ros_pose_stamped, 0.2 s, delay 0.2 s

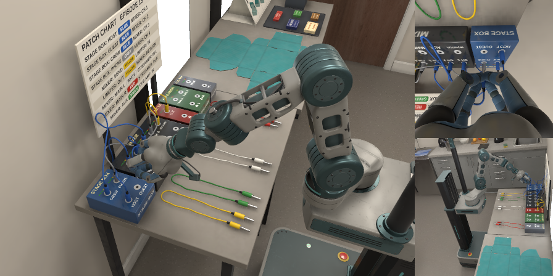R 617 260 994, 69 0 -72, 51 70 50, 5, tips 0 -7 159, 11 0 160, 0 17 156, -19 0 157. Base. Camera 215 845 1758, 24 -69 -68, -94 -35 2
pose: {position: {x: 0.6167, y: 0.2596, z: 0.9945}, orientation: {x: 0.359, y: 0.855, z: 0.146, w: 0.344}}
gripper: {position: 0.0049}
thumb: {thumb_x: 0.0000, thumb_y: -0.0070, thumb_z: 0.1594}
index: {index_x: 0.0107, index_y: 0.0000, index_z: 0.1599}
middle: {middle_x: 0.0000, middle_y: 0.0169, middle_z: 0.1565}
ring: {ring_x: -0.0190, ring_y: 0.0000, ring_z: 0.1565}
base: {forward: 0.0000, left: 0.0000, turn_left: 0.000}

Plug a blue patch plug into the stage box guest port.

pose: {position: {x: 0.6179, y: 0.2603, z: 0.9689}, orientation: {x: 0.357, y: 0.853, z: 0.148, w: 0.352}}
gripper: {position: 0.0000}
thumb: {thumb_x: 0.0000, thumb_y: 0.0059, thumb_z: 0.1520}
index: {index_x: -0.0078, index_y: 0.0000, index_z: 0.1493}
middle: {middle_x: 0.0000, middle_y: 0.0062, middle_z: 0.1513}
ring: {ring_x: -0.0093, ring_y: 0.0000, ring_z: 0.1510}
base: {forward: 0.0002, left: 0.0000, turn_left: 0.000}
